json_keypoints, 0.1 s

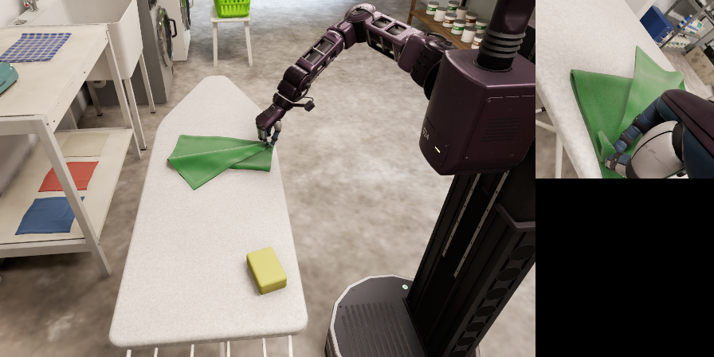R 454 -279 907, 0 0 -100, 91 42 0, 0, tips 14 30 104, 14 45 105, 5 37 56, -9 36 50, -18 35 45. Camera 544 667 1564, -7 -77 -64, -100 9 0
{"arm": {"points": [453.9, -278.6, 1026.9, 444.5, -282.8, 906.9, 462.6, -274.4, 906.9], "thumb": [13.8, 30.0, 103.9], "index": [14.3, 45.0, 105.0], "middle": [5.5, 36.7, 56.4], "ring": [-8.8, 35.7, 49.5], "little": [-18.4, 34.9, 44.6]}}

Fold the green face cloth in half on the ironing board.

{"arm": {"points": [454.4, -278.6, 1039.4, 435.3, -287.6, 919.5, 473.0, -269.9, 919.4], "thumb": [12.8, 15.0, 103.9], "index": [12.3, 65.0, 105.0], "middle": [5.5, 36.7, 61.4], "ring": [-8.3, 35.2, 51.8], "little": [-18.4, 33.8, 47.6]}}
